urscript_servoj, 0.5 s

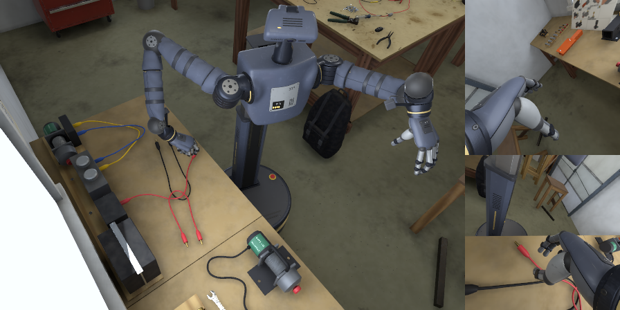R joints 64 144 -119 129 -52 52 64, 47 -398 76, -6 3 -100, 38 93 0, 34, tips 15 22 124, 24 71 125, 6 71 125, -10 40 66, -22 39 60. L joints 99 32 -55 88 65 -107 45, 586 170 461, 0 0 -100, -100 0 0, 96, tips 15 12 123, 21 -106 124, 4 -106 125, -13 -107 122, -28 -104 102. Torso joints 755. Base. Camera 962 -593 1248, -56 26 -79, 36 93 5
servoj([1.1107, 2.5059, -2.0710, 2.2587, -0.9158, 0.9160, 1.1170]) # right
rq_move(165) # right
set_thumb([0.015, 0.022, 0.124]) # right
set_index([0.024, 0.071, 0.125]) # right
set_middle([0.006, 0.071, 0.125]) # right
set_ring([-0.010, 0.040, 0.066]) # right
set_little([-0.022, 0.039, 0.060]) # right
servoj([1.7349, 0.5519, -0.9571, 1.5347, 1.1326, -1.8728, 0.7882]) # left
rq_move(0) # left
set_thumb([0.015, 0.012, 0.123]) # left
set_index([0.021, -0.106, 0.124]) # left
set_middle([0.004, -0.106, 0.125]) # left
set_ring([-0.013, -0.107, 0.122]) # left
set_little([-0.028, -0.104, 0.102]) # left
set_torso([0.755])
set_base([0.000, 0.000, 0.0000])

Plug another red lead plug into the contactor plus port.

servoj([1.0467, 2.5226, -2.3092, 2.3206, -0.7893, 0.5882, 1.0416]) # right
set_index([0.023, 0.071, 0.125]) # right
set_little([-0.021, 0.040, 0.059]) # right
servoj([1.7381, 0.5502, -0.9570, 1.5313, 1.1330, -1.8745, 0.7870]) # left
set_torso([0.754])
set_base([0.000, 0.000, 0.0002])
